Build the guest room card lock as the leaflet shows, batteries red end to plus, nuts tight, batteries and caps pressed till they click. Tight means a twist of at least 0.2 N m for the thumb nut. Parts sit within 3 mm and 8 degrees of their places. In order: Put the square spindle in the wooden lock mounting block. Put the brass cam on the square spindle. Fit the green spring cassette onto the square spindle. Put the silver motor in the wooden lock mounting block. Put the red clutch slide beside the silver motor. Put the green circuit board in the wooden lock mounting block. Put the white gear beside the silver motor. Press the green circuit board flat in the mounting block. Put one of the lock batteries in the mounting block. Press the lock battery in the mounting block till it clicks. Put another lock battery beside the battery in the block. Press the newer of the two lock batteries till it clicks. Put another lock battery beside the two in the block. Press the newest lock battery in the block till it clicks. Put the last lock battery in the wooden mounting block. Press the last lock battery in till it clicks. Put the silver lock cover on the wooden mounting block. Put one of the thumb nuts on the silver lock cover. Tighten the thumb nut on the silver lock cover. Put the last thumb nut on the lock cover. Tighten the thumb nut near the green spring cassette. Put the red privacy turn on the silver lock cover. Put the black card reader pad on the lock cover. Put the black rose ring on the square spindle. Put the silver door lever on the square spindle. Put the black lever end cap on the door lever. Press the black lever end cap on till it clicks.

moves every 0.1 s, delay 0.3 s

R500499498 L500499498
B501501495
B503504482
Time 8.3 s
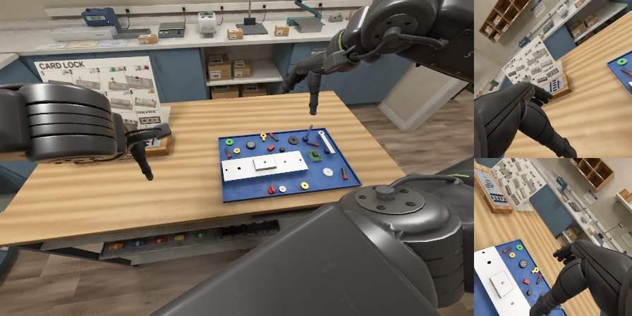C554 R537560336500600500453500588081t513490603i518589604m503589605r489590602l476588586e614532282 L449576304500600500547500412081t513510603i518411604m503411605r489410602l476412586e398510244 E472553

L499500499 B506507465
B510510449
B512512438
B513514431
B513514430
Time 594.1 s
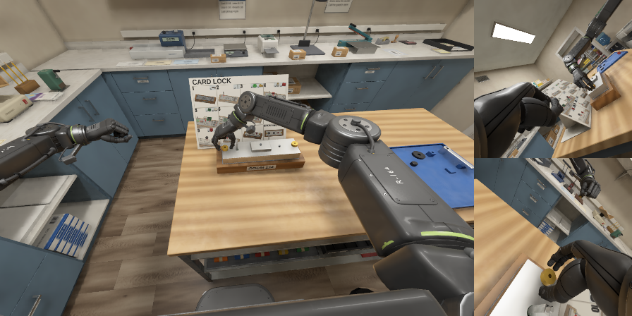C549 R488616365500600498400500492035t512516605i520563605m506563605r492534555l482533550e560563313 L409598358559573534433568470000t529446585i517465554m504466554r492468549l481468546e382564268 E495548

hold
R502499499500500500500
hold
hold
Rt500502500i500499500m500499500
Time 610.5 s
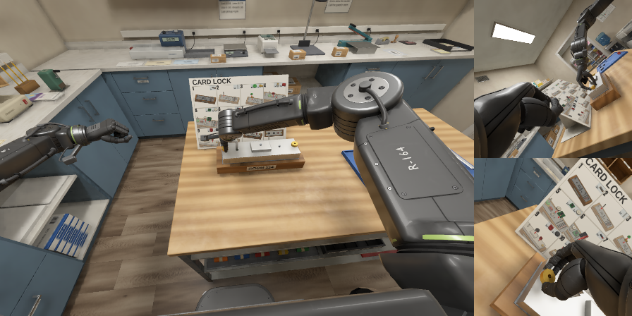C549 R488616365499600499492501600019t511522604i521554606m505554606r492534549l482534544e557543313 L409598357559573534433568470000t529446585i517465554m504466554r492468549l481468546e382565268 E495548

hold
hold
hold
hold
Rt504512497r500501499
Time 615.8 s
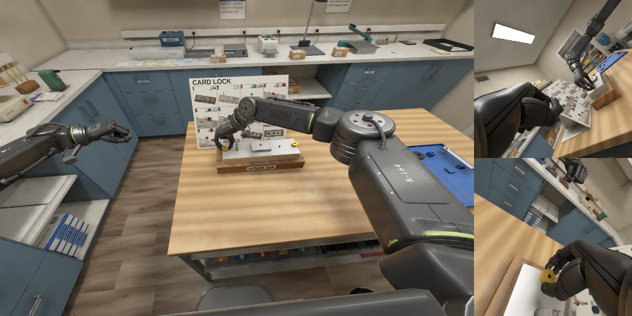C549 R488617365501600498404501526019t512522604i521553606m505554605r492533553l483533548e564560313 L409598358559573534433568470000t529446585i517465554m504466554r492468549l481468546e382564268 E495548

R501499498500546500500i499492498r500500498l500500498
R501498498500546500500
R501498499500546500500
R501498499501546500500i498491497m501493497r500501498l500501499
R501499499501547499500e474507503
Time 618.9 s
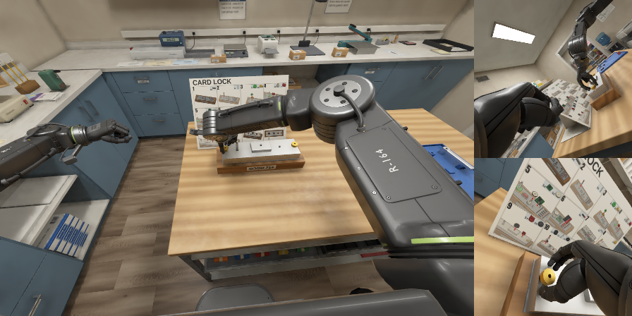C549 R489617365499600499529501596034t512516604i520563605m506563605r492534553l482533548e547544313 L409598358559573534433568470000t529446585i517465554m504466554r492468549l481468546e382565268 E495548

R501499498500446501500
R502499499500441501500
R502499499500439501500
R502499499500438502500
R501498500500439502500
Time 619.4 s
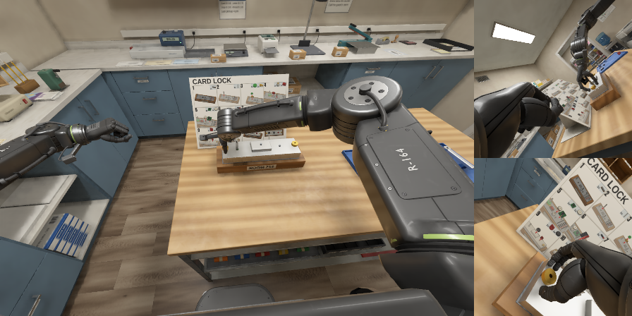C549 R488616365500600498478502597034t512516604i520563605m506563605r492534555l482533550e557544313 L409597358559573534433568470000t529446585i517465554m504466554r492468549l481468546e382564268 E495548

R501498501501439502500
R501498501501439503500
R501499500500438503500e475539502
R501499499499444503500e463528502
R500499498500455503500e459515503
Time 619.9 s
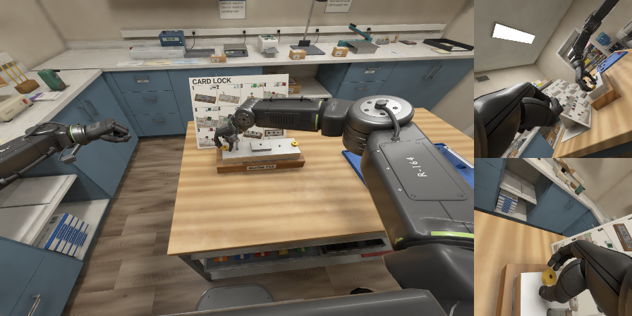C549 R488616365502600498416503555034t512516604i520563605m506563605r492534555l482533550e567552313 L409597358559573534433568470000t529446585i517465554m504466554r492468549l481468546e382564268 E495548

R500499497500470502500e466507502
R500499497500483501500
hold
hold
R502499499
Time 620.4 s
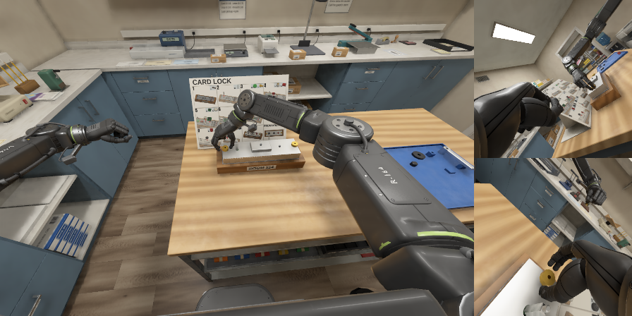C549 R488617365500600498401500484034t512516604i520563605m506563605r492534555l482533550e557564313 L409598358559573534433568470000t529446585i517465554m504466554r492468549l481468546e382565268 E495548

hold
Rt501503500i500498500m499498500
Rt501505500i500496500m499496500
Ri500496500m500496500
Rt500504500i500496500m500496500
Rt500499500i500496500m500496500
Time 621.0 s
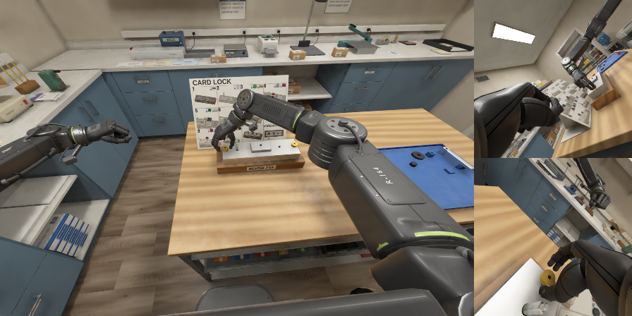C549 R488617365500600498402500480032t512517604i520562605m505562605r492534555l482533550e554564313 L409598358559573534433568470000t529446585i517465554m504466554r492468549l481468546e382565268 E495548

Ri500496500m500496500
Ri500495500m500496500
Ri500495500m500496500
Ri500495500m500496500
Rt500503500i500499500m500499500
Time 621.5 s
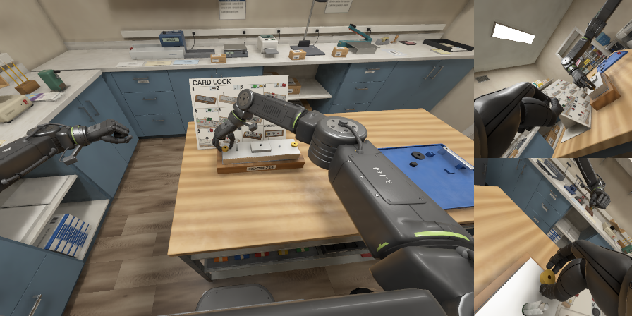C549 R488617365500600498402500480024t513519605i520555605m505555605r492534555l482533550e554564313 L409598358559573534433568470000t529446585i517465554m504466554r492468549l481468546e382565268 E495548

Rt501508499i499497499m500498499
Rt501513497i499495498m500496498r500500498l501500498
R502499498500502500500t501514496i499494497m500494497
R501499498500509500500t501514496i499492497m500492497r500500497
R501499499500518500500t501513497i499492498l501500498
R501499499501529500500t502509498i499494499m500494498r500500498
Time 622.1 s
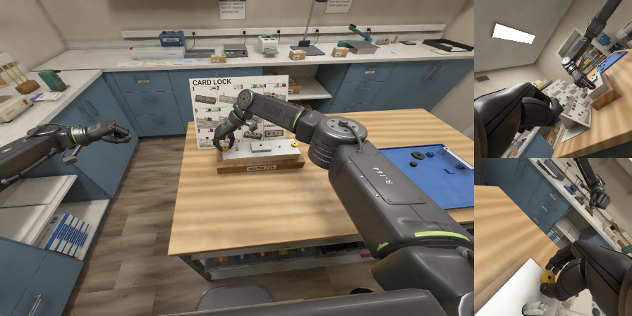C549 R488617365500600498402500480020t513520604i520553605m505553605r492534555l482533549e554564314 L409598358559573534433568470000t529446585i517465554m504466554r492468549l481468546e382565268 E495548

R501499499501537500500r500500498l500500498e530484498
R501499499501542500500t502510498r500500498l500500498e527476498
R502499499500544501500t501512497m499494498r500500498e517468499
R502499498500545501500t502514497i499493498r500500498l500501498e508462499
R501499498500545501500m499493498e496457499
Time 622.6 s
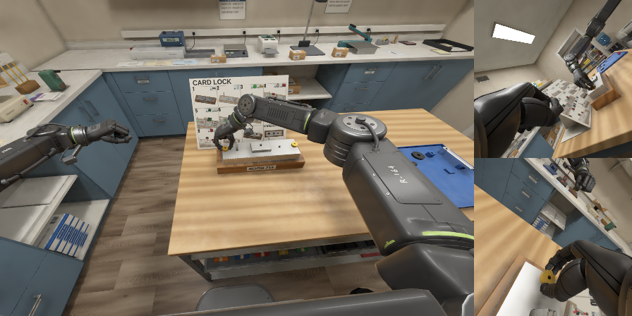C549 R488617365501600499401501513020t512520604i520552605m506553605r492534551l483533546e562562313 L409598358559573534433568470000t529446585i517465554m504466554r492468549l481468546e382565268 E495548

R501499499500545501500r499501499e485457498
R501499499500545501500r499501499l500501499e478464498
R501499498500545500500m500493497
R501499498500546500500e478490501
R501499498500546499500e480504503
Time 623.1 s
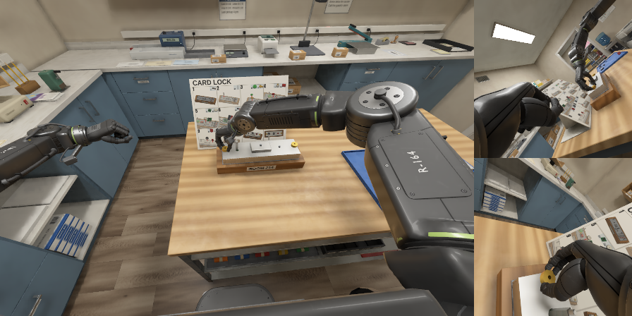C549 R488617365500600498427501569019t512521604i520552605m505553605r492534548l482534544e565546313 L409598358559573534433568470000t529446585i517465554m504466554r492468549l481468546e382564268 E495548

R501499498501545500500m500492497r500501499e482516505
R501499498501537499500e483517504
R501499498501528500500e484512503
R501499498500517499500
hold
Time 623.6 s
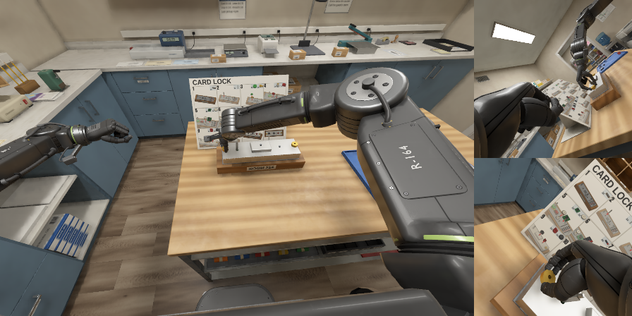C549 R488617365499600499481501598019t512522604i521552606m505554605r491535547l482535543e558541312 L409598357559573534433568470000t529446585i517465554m504466554r492468549l481468546e382564268 E495548

hold
hold
hold
Rt501507499i499496499m500496499
Rt499500500i500499500m500499500
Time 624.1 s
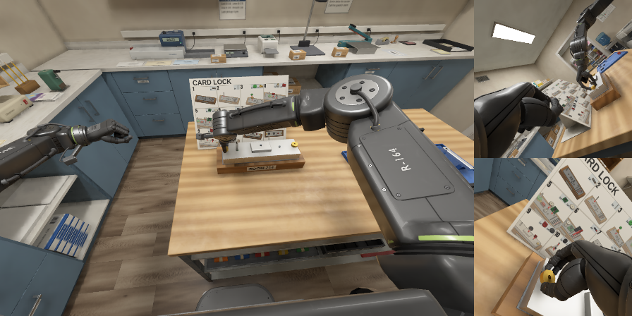C549 R488617365499600499501501600019t512522604i521552606m505553605r492535547l482535543e554544313 L409598357559573534433568470000t529446585i517465554m504466554r492468549l481468546e382565268 E495548

Rt500499500i500501500m500501500
Rt500498500i500502500m500501500
Rt500498500i500502500m500502500
Rt500497500i500502500m500502500
Rt501494500i499509499m500508499r500499503l500500502
Rt501497500i499507499l500499503
Rm500505500r500499506l501498503
Rm500501500l500499504
hold
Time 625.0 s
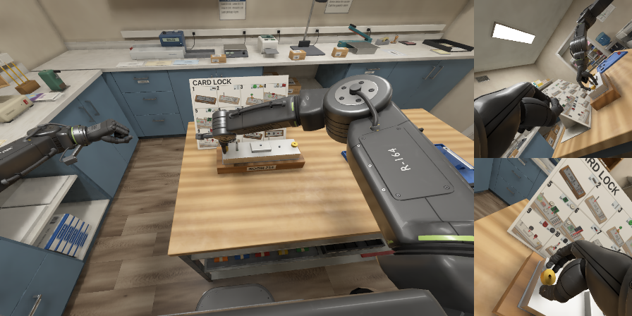C549 R488617365499600499501501600032t512516605i520560605m505560606r492534549l482534544e554544313 L409598358559573534433568470000t529446585i517465554m504466554r492468549l481468546e382565268 E495548

R502500498r500500502
R502500498500495501500r500500502l500500501
R502500498500486501500l500500502
R501499498500473501500
R502499499500461500500
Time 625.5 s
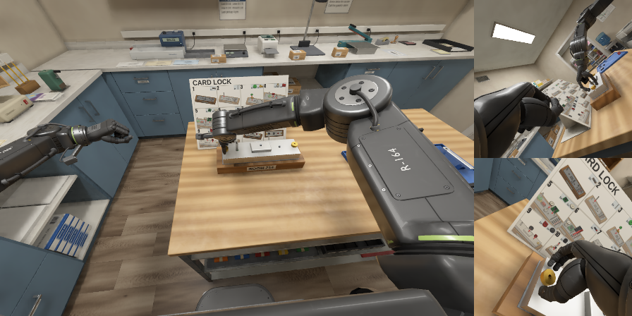C549 R488617365499600499501501600035t513516605i520563605m505563605r492534554l482533549e554544313 L409598358559573534433568470000t529446585i517465554m504466554r492468549l481468546e382565268 E495548

R501499499500453501500e524503498
R502499499500449501500
R501498500501448502500
R501498500501448502500
R501498500501448502500
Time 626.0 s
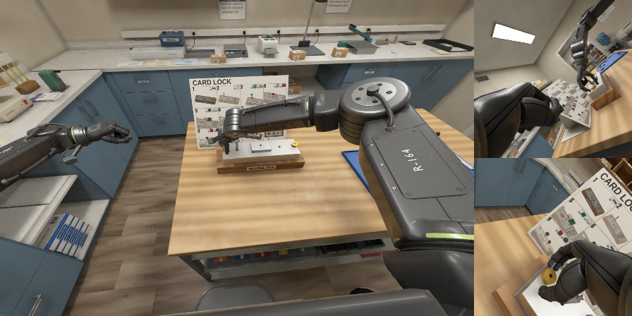C549 R488617365500600498458502591035t513516605i520563605m505563605r492534555l482533550e561545313 L409598358559573534433568470000t529446585i517465554m504466554r492468549l481468546e382564268 E495548

R502499500500447502500
R502500499500447502500
R501501499500447502500
R501501498500452502500
R500500497500461502500
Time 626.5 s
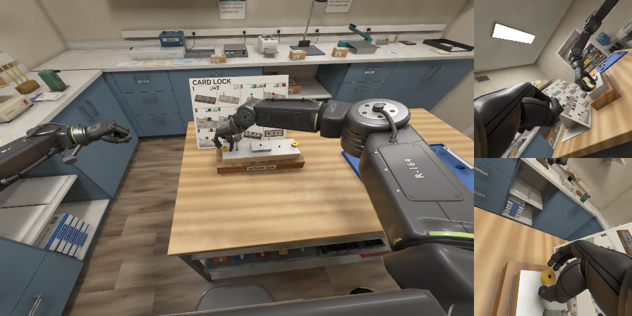C549 R488617365501600498408502539035t513516605i520563605m505563605r492534555l482533550e567554313 L409598358559573534433568470000t529446585i517465554m504466554r492468549l481468546e382564268 E495548

R501499497500474502500
R501499498500486501500
hold
hold
hold
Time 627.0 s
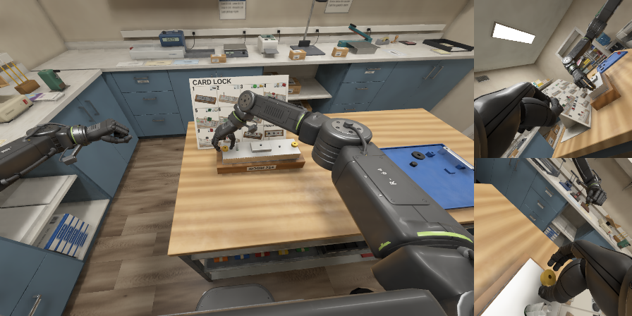C549 R489617365499600498401499484035t513516605i520563605m505563605r492534555l482533550e557565313 L409598358559573534433568470000t529446585i517465554m504466554r492468549l481468546e382564268 E495548

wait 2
Rt500503500i500498500m500497500
Rt500505500i500496500m500495500
Rt500505500m500495500
Rt500505500i500496500m500495500
Rt500504500i500496500m500495500
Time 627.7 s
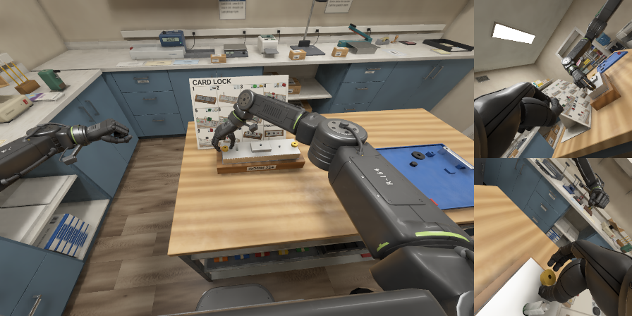C549 R488617365500600498402499481032t513517605i520562605m505562605r492534555l482533550e554565313 L409598358559573534433568470000t529446585i517465554m504466554r492468549l481468546e382564268 E495548

Rt500499500i500496500m500495500
Rt500499500i500496500m500495500
Ri500496501m500500499
R502499498501501500500i500496500
R502499498501508500500i500494500
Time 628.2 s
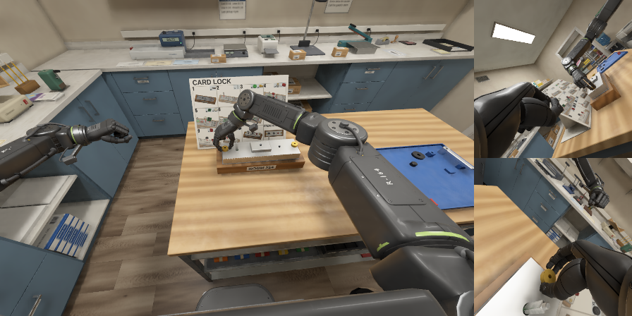C549 R488617365500600498402499481023t513520605i520555605m505555606r492534555l482533550e554565313 L409598358559573534433568470000t529446585i517465554m504466554r492468549l481468546e382564268 E495548

R502499498500517500500t500506499i500498499m500497500e518493500
R501499498500528500500t500511498i499496498m500494499r500500498l501500498
R502500498500537500500t501515496i498494497m500492498
R502499498500542500500i498493497r500500497
R502498498500544500500l500500498
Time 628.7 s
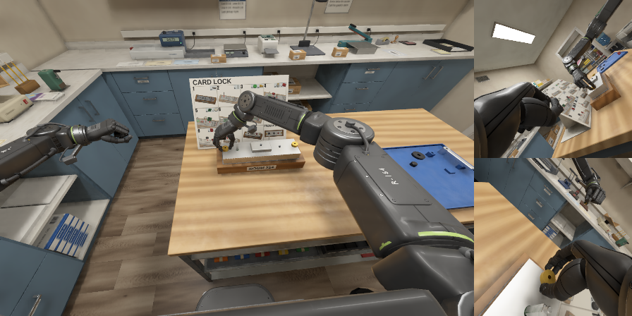C549 R489617365500600498400500492021t512520605i521553606m505554605r492534555l482533550e557564313 L409598358559573534433568470000t529446585i517465554m504466554r492468549l481468546e382564268 E495548

R501498498500544501500t502513497i499492498r500500498e508463499
R501498498500544501500r500500498l500500498e498458499
R502498498500544501500t503513497m499492497r500500498l501500498
R502498498500544500500
R502499498500544500500r500500498l500500498
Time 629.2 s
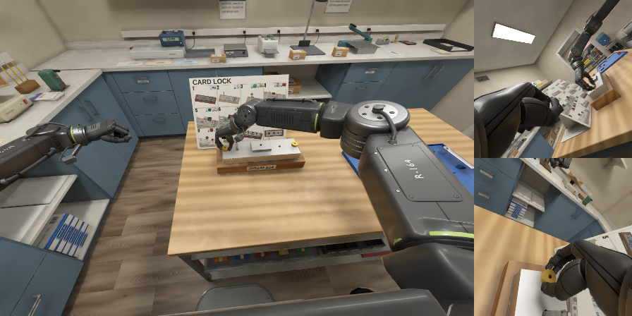C549 R488617365500600498412501548019t512522604i520553605m505554605r492534552l482533547e567555313 L409598358559573534433568470000t529446585i517465554m504466554r492468549l481468546e382564268 E495548

R502499498500545500500
R502499498501545500500
R501499498501544499500t502512497r500501498l500501499e477506503
R501499498501536499500e482514503
R501499498500527499500e488519503
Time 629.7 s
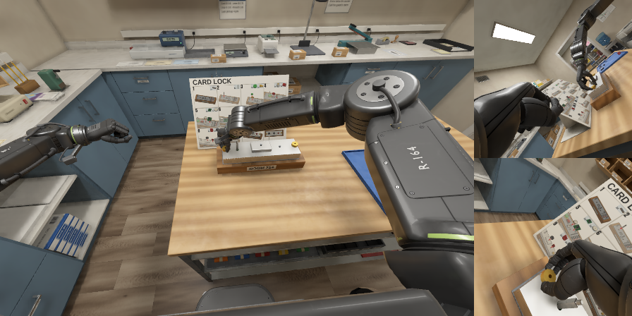C549 R489617365499600498456501590018t513523604i521553606m504554606r492534549l482533544e562542312 L409598357559573534433568470000t529446585i517465554m504466554r492468549l481468546e382564268 E495548

R502499498500517500500
hold
hold
hold
R501499498
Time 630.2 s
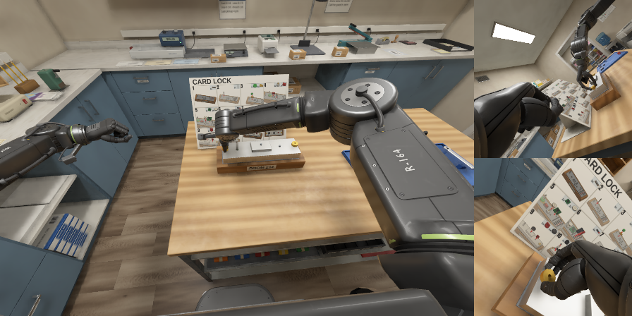C549 R489616365499600499497501600018t513523604i521553606m504554605r492534548l482534544e557545313 L409598357559573534433568470000t529446585i517465554m504466554r492468549l481468546e382564267 E495548

hold
Rt500506499i499496499m500496499r500501500
Rt501500500i500501500m500499500r500500499
Rt500499500m500501500r500499500
Rt500499500i500502500m500502500r500499500
Rt500498500i500502500m500502500
Rt500497500i500502500m500502500
Rt500494499i499508499m500507499r500500502l500499502
Rt500496499i499506499m500506499r500501504l501498502
Rt500498500r500500504l500499504
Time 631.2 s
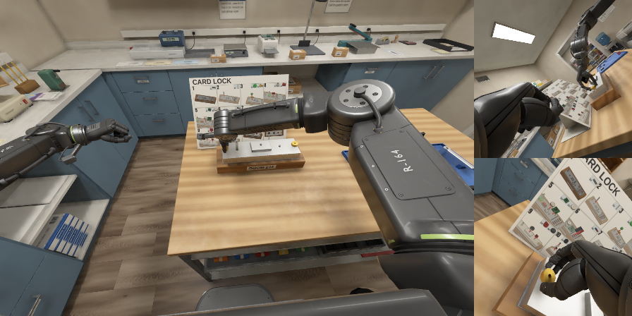C549 R489616365499600499499501600023t513521605i521556606m504556606r492534548l482534544e556546313 L409598358559573534433568470000t529446585i517465554m504466554r492468549l481468546e382564268 E495548

Ri500501500m501501500
Rr500500502l500500502
R501500499r500500502l500500501
R501500499500494500500l500500501
R502501499500485500500r500500502l500500501
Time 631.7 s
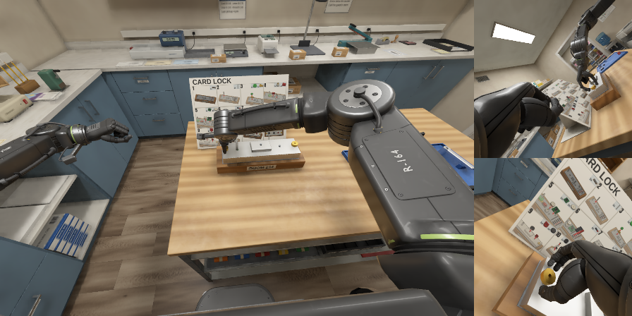C549 R489616365499600499499501600034t513516604i520563605m505563605r492534552l482533547e556546314 L409598358559573534433568470000t529446585i517465554m504466554r492468549l481468546e382564268 E495548

R502500498500473500500r500500502l500500502
R502500498500462500500
R501499498500454501500e523503498
R501499499500450501500e520506498
R501498500501448502500e517511498
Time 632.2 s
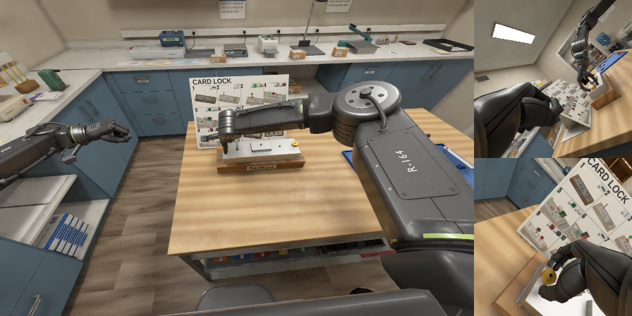C549 R489617365499600499485501599034t513516605i520563605m505563605r492534554l482533549e559546313 L409598358559573534433568470000t529446585i517465554m504466554r492468549l481468546e382564268 E495548

R501498500501448502500
R501498501501448502500
R501498501500448502500
R501499500500448502500
R500499499500448502500
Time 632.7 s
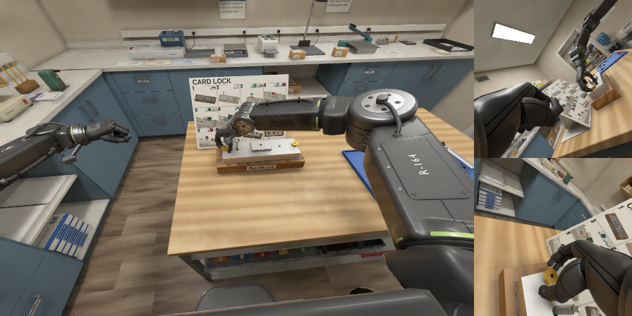C549 R488617365501600498422502562034t513516605i520563605m505563605r492534555l482533550e567549313 L409598358559573534433568470000t529446585i517465554m504466554r492468549l481468546e382564268 E495548

R500499498500453502500
R500499497500462502500
R501499497500474502500
R501499497500486501500
R502499498
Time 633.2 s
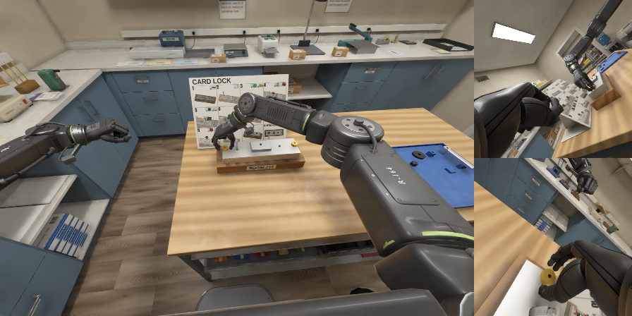C549 R488616365500600498400500497034t513516605i520563605m505563605r492534555l482533550e561563313 L409597358559573534433568470000t529446585i517465554m504466554r492468549l481468546e382564268 E495548

hold
hold
hold
hold
hold
Rt500505500i500495500m500495500
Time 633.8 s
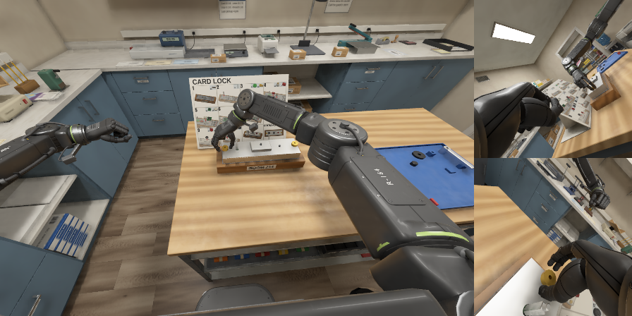C549 R488616365500600498402499480034t513516605i520563605m505563605r492534555l482533550e554565313 L409597358559573534433568470000t529446585i517465554m504466554r492468549l481468546e382564268 E495548

hold
Rt500505500i500495500m500495500
Rt499500500i500495500m500495500
Rt500499500i500495500m500495500
Ri500495500m500495500
Ri500495500m500499500
Ri500495500
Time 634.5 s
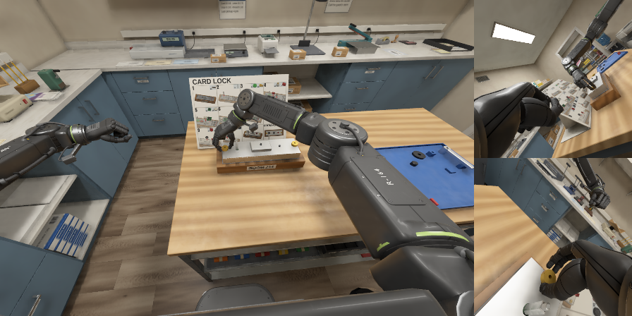C549 R488616365500600498402499480024t513520605i520557605m505557605r492534555l482533550e554565313 L409597358559573534433568470000t529446585i517465554m504466554r492468549l481468546e382564268 E495548

R502499499500504500500t500503499i499499499m500498499e502496500
R502499499500512500500t500509498i499497498m500495498r500500499l501500499
R503499499500523499500t501513497i499495498m500493498r500500497l501500498
R502499498500533500500t501513497i499493498m499493497
R502499499500540500500t501513497m499492497l501500498
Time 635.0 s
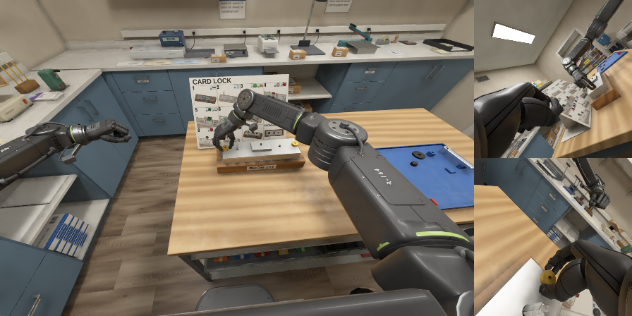C549 R488616365500600498402499480022t513519605i521552606m505555606r492534555l482533550e555565313 L409597358559573534433568470000t529446585i517465554m504466554r492468549l481468546e382564268 E495548

R502499498500543500500i498493498r500500498l500500498
R502498498500544500500r500500498e517469499
R502498498501544500500r500500498l500500498e506461499
R502498498501544501500
R502498498501544501500r499500498l500501498
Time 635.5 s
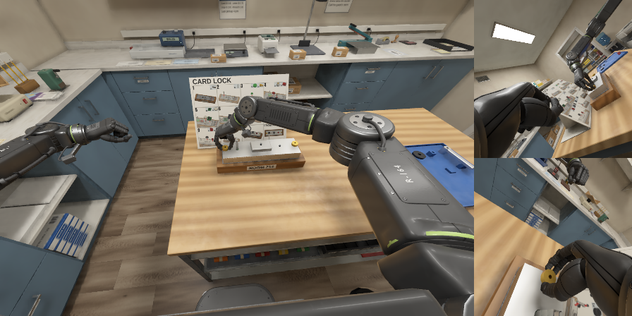C549 R488616365500600498403501524019t512522604i521552605m505554605r492534552l483533547e566560313 L409597358559573534433568470000t529446585i517465554m504466554r492468549l481468546e382564268 E495548

R502498498500544501500
R502499498500545500500
R502499498500545500500t502511497i499492497r500501498l500501499
R502499498501545499500e474495502
R501499498501540499500e474501503
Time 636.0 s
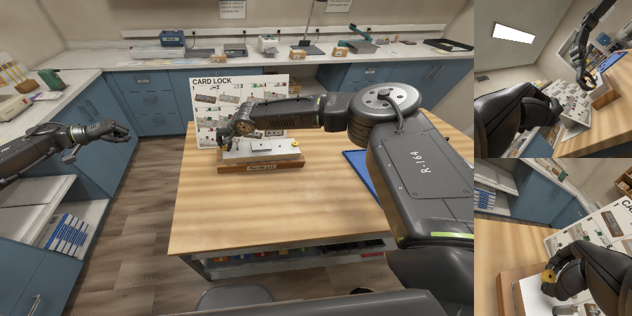C549 R489616365499600498435501576019t512522604i520553605m505554606r492534549l482534545e566546312 L409598358559573534433568470000t529446585i517465554m504466554r492468549l481468546e382564268 E495548

R501499497501532499500e479507503
R501499497501522500500e487510502
R502499497500512500500e494509501
hold
hold
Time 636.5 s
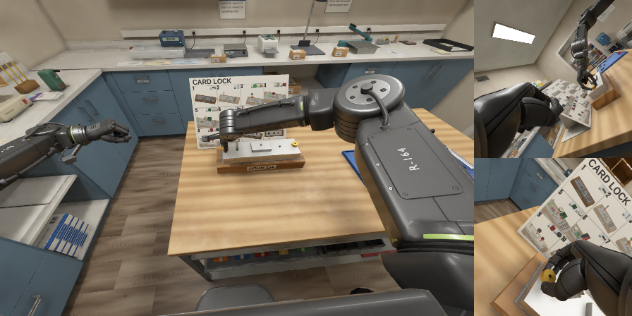C549 R489617365499600499486501599018t512523604i521553605m505554606r492535548l482535544e558544313 L409598357559573534433568470000t529446585i517465554m504466554r492468549l481468546e382564268 E495548

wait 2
Rt501505499i499495499m500495498r500501500
Rt500499500i500499500m500499500r500500499
Ri500501500m500501500r500499500
Rt500498500i500501500m500501500r500499500
R501499498t500498500i500502500m500502500
Rt500497500i500502499m500502499
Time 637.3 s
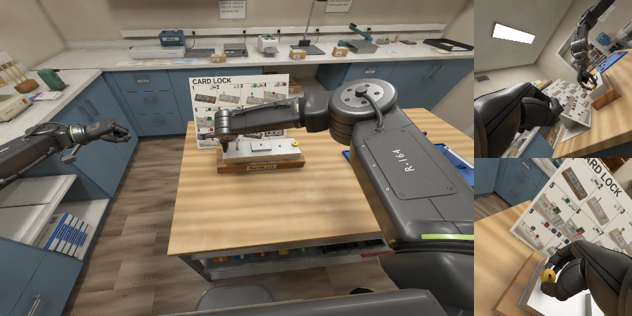C549 R489616365499600499497501600021t513522604i521554606m505556606r492535547l482535544e557545313 L409597357559573534433568470000t529446585i517465554m504466554r492468549l481468546e382564267 E495548

Rt500495500i499507499m500507499r500500502l500500501
Rt500496500m500505499r500501504l500499503
Rr500500504
Ri499501500l501498503
R501500499r500500502l501499503
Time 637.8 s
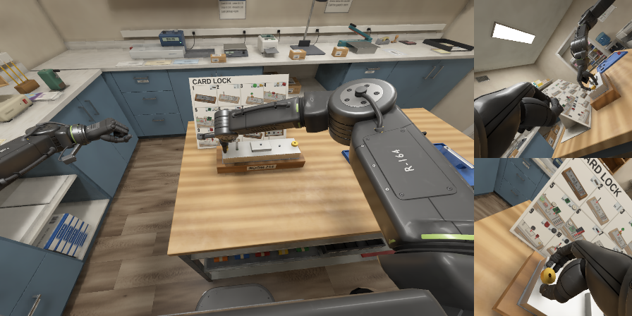C549 R489616365499600499497501600030t512518604i521560605m505561605r492534549l482534544e556545313 L409597358559573534433568470000t529446585i517465554m504466554r492468549l481468546e382564268 E495548

Rr500500502
R501500499500494500500
R501500499500483500500r500500502l500500501
R501500499500469500500l500500501
R502500499500455501500e525502498
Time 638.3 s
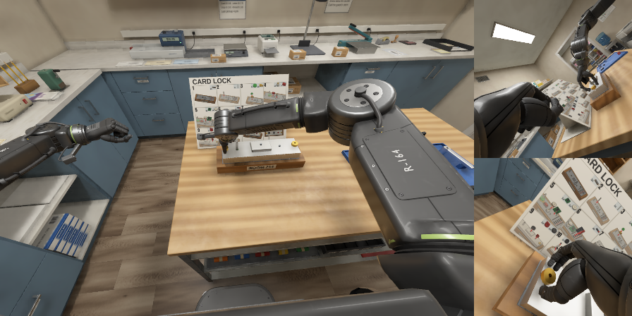C549 R489616365499600499497501600034t512516604i520563605m505563605r492534553l482533549e556546313 L409597358559573534433568470000t529446585i517465554m504466554r492468549l481468546e382564268 E495548

R502499499500446501500
R502498500500442501500
R502498501501441502500r500499501
R501497502501440502500
R501498501501439503500
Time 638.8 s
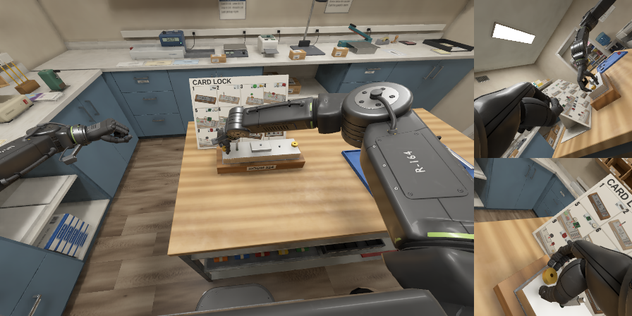C549 R489618365501600497448503585034t512516604i520563605m505563605r492534555l482533550e563547313 L409598358559573534433568470000t529446585i517465554m504466554r492468549l481468546e382564268 E495548

R501498500500438503500
R501499499499442503500
R500499498500453503500
R500500497500467502500
hold
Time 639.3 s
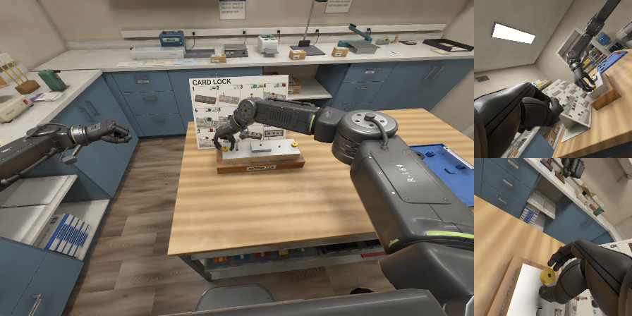C549 R489617365502600498402502518034t512516604i520563605m505563605r492533556l482533550e565560313 L409598358559573534433568470000t529446585i517465554m504466554r492468549l481468546e382564268 E495548

hold
hold
R502499498
hold
hold
